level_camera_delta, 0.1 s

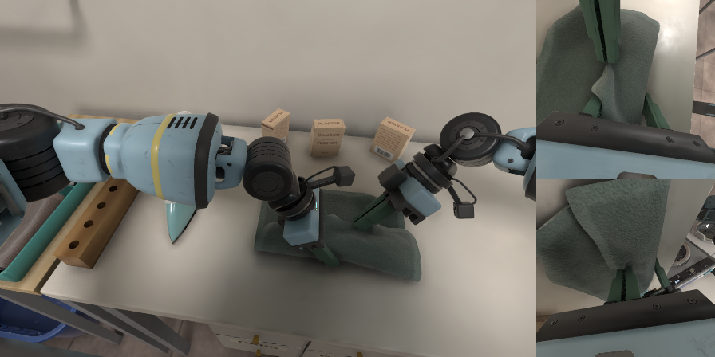R 174 413 257, -60 78 -18, -14 -32 -94, 3. L 115 438 225, 55 82 -14, -15 -7 -99, 57. Base. Head 9 49. Camera 1278, 0 75 66, 100 0 0

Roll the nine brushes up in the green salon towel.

R500503500499500500498 L500500500502500500506 B500500500 E501500
